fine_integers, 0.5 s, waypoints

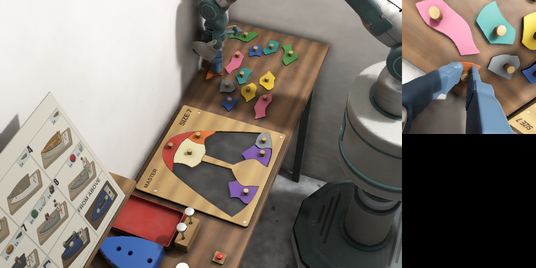R 606 -20 25, -2 5 -100, -43 90 5, 13. Camera 76 1197 1336, 28 -56 -78, -92 -39 -5
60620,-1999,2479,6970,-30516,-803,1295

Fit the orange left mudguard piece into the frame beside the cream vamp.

60685,-885,5479,6974,-30529,-797,857
